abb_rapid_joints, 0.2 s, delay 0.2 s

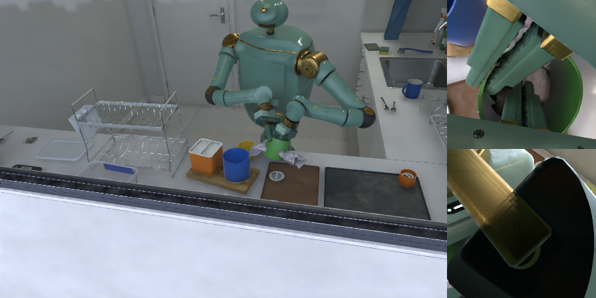R joints 62 -11 -83 99 45 -90 47, 364 250 181, 49 59 -64, 87 -27 42, 5. L joints 6 61 -6 139 101 -104 -10, 338 265 137, 22 -30 -93, -97 -3 -22, 3. Torso joints 377. Base. Camera 1330 998 994, -55 -60 -57, -70 71 -7
T_ROB_R: MoveAbsJ [61.8,-11.4,-83.4,99.5,45.0,-89.8,46.5], vmax, fine, tool0;
T_ROB_R: g_MoveTo 4.9;
T_ROB_L: MoveAbsJ [5.6,60.6,-6.4,139.1,101.3,-104.5,-9.9], vmax, fine, tool0;
T_ROB_L: g_MoveTo 3.2;
Set_torso [377.0];
Set_base [0.0,0.0,0.0];

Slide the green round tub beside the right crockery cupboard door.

T_ROB_R: MoveAbsJ [61.8,-11.3,-83.4,99.5,44.7,-89.7,46.6], vmax, fine, tool0;
T_ROB_R: g_MoveTo 0.0;
T_ROB_L: MoveAbsJ [5.6,60.6,-6.3,139.1,101.2,-104.4,-9.8], vmax, fine, tool0;
T_ROB_L: g_MoveTo 0.0;
